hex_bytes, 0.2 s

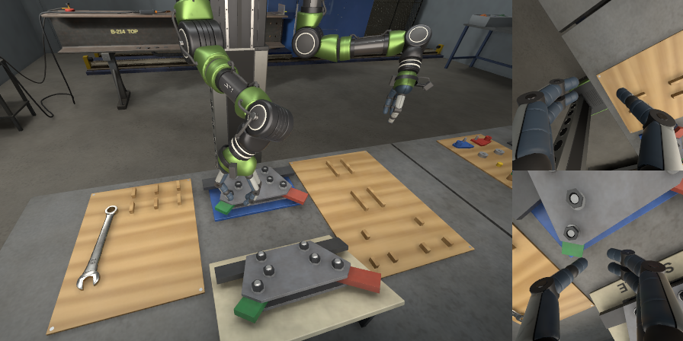R -28 454 444, 3 100 -1, 98 -3 -17, 28, tips 0 -23 146, 12 22 147, -12 22 147. L 492 374 791, 0 100 1, -31 0 -95, 55, tips 0 37 146, 12 -35 146, -12 -36 146. Base. Camera 537, 2 63 77, 100 -4 0

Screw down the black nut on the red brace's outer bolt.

7D381A7F27F0813497C618008008008008008008008008008008008008008008008F5800800800800800800800800800800800800
